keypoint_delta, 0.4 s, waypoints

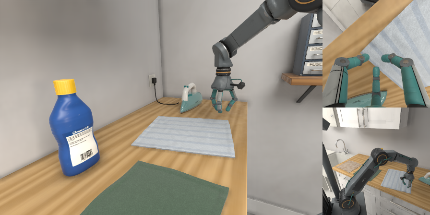R 259 229 698, 0 100 -1, -100 0 1, 32, tips 0 -27 146, 19 11 145, -20 11 145. Camera 304, -2 28 96, 100 6 0

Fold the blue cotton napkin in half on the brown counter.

R516537530509500499493501504t500499501i505502502m495503502
